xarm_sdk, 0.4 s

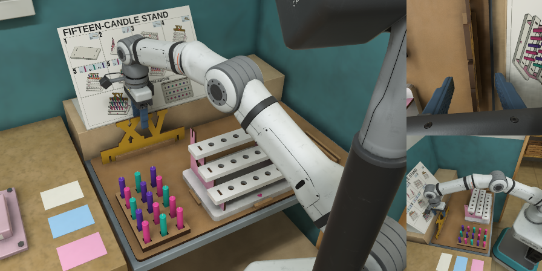R 634 440 935, 0 0 -100, 91 40 0, 58. Base. Camera -337 339 1609, 79 -7 -61, -8 -100 1
arm.set_servo_cartesian([633.8, 440.4, 934.9, 179.9, 0.1, 113.8])
arm.set_gripper_position(445)
base.move(0.0, 0.0, 0.0)

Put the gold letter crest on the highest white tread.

arm.set_servo_cartesian([633.1, 439.9, 910.9, 179.7, 0.0, 113.8])
